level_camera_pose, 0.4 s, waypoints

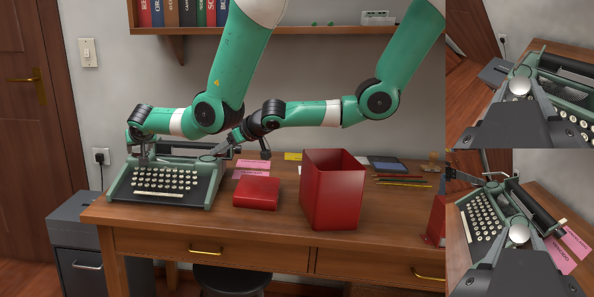R -10 360 937, -57 60 56, 71 0 71, 46. L -266 363 956, -28 60 75, 94 0 35, 47. Base. Camera 497, 0 36 93, 100 1 0
R497590484443560556571500571046 L434591489472560575594500535047 B500500500

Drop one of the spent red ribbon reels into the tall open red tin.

R509571480430553547556500583037 L446571482455554571585499553037
